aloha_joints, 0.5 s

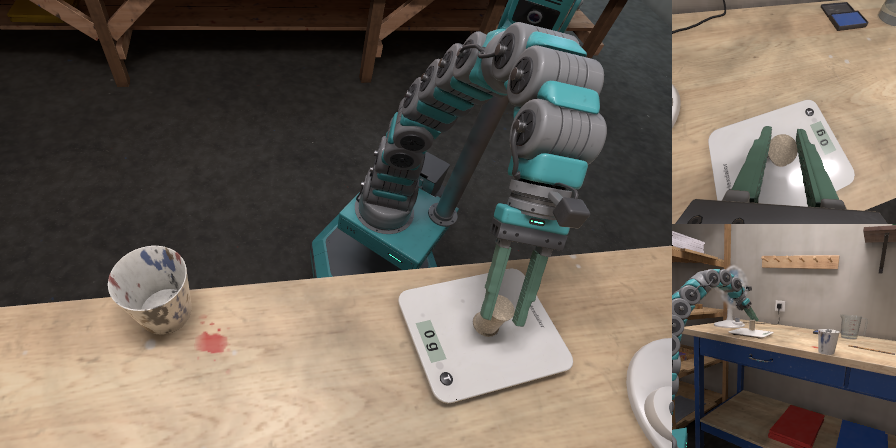R joints -25 4 -8 10 10 29 -168, 498 362 975, 59 29 -75, 43 -90 0, 31. Torso joints 196. Camera 851 291 1476, -52 -29 -80, -59 80 9
[-0.431, 0.066, -0.140, 0.169, 0.183, 0.509, -2.930, 0.39, 0.196]

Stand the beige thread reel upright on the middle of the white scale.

[-0.441, 0.059, -0.146, 0.189, 0.189, 0.490, -2.929, 0.35, 0.196]
